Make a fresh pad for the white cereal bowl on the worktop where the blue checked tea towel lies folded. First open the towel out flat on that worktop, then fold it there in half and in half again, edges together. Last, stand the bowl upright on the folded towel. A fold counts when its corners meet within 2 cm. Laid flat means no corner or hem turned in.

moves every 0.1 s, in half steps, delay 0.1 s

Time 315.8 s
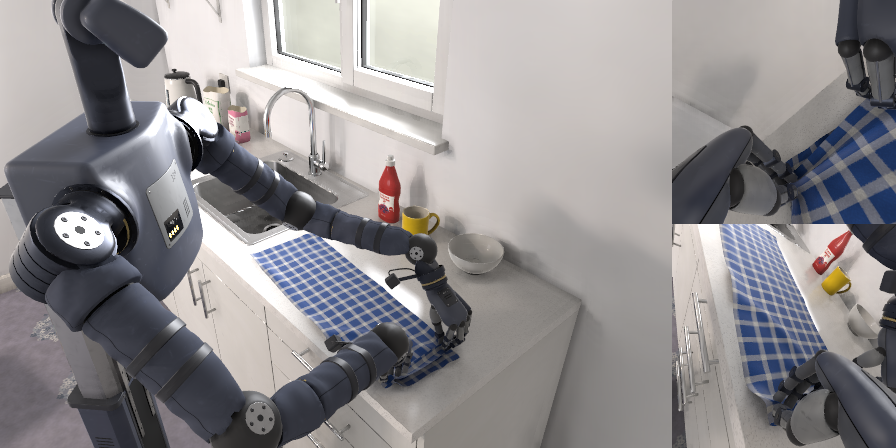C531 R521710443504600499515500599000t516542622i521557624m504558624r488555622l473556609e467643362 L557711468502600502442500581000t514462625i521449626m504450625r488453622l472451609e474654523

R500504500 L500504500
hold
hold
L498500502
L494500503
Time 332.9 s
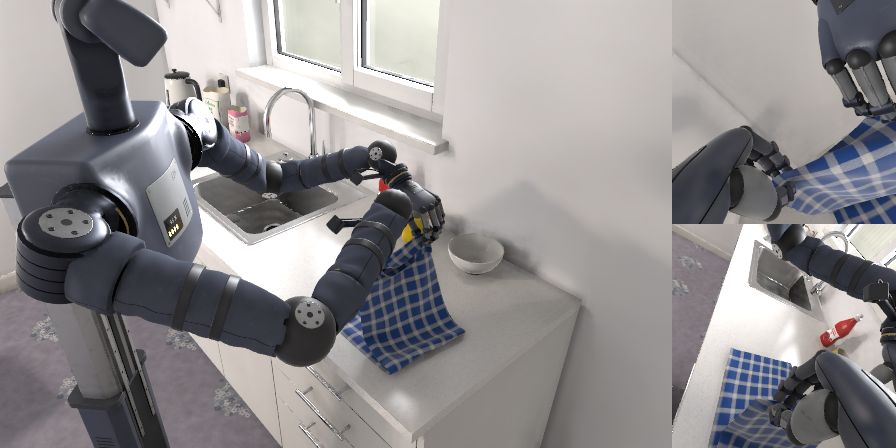C531 R513663477500600500477500597000t516542622i521557624m504558624r488554622l473556609e486622385 L546663503520595475441532574002t516459622i521442624m504442625r487446621l472443609e453649556

R476542530 L476542530493500497500
R478544528 L476542528495500497500
R478544528 L478544528497500496500
R480542527e499506518 L477544526495500497500
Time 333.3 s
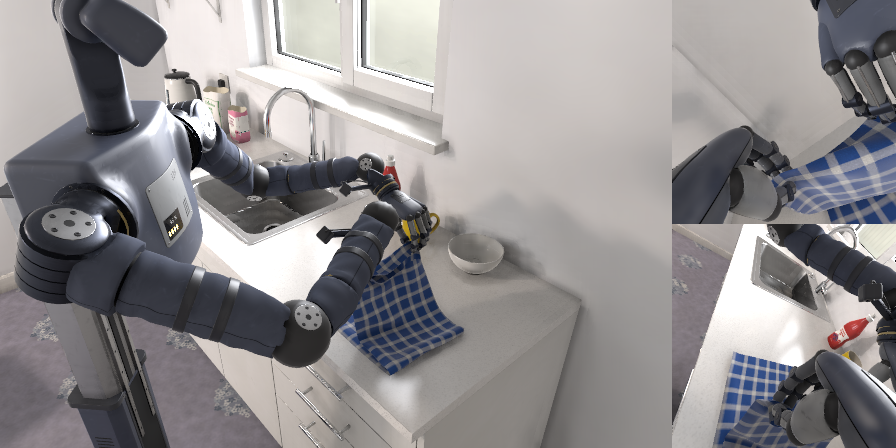C531 R508673484500600500477500597000t516542622i521557624m504558624r488554622l473556609e484627389 L541673509523593471442537573002t516459622i521442624m504442625r487446621l472443609e443651557

R483536523e504492514 L481536523495500497500
R488526518e502498512 L486528518
R492518513e499504510 L492520511498500498500
R493510507 L495512505
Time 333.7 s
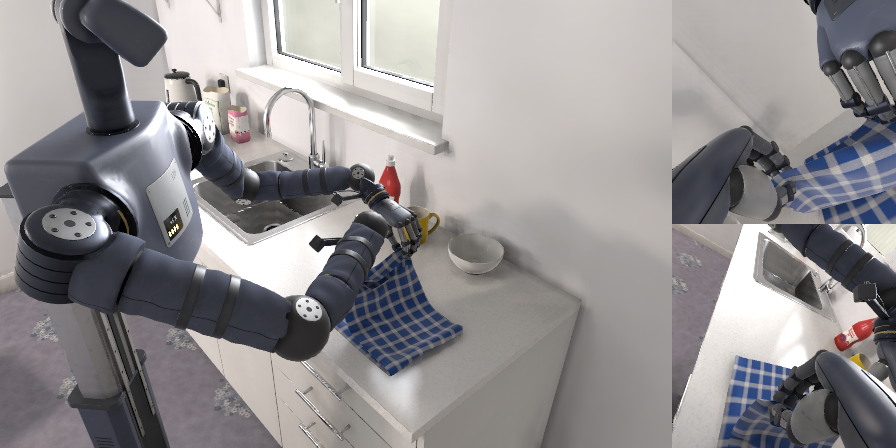C531 R504681489500600500477500597000t516542622i521557624m504558624r488554622l473556609e484628393 L537681514525592469443540572002t516459622i521442624m504442625r487446621l472443609e436654557

R496502503 L498504500
hold
R498500500
hold
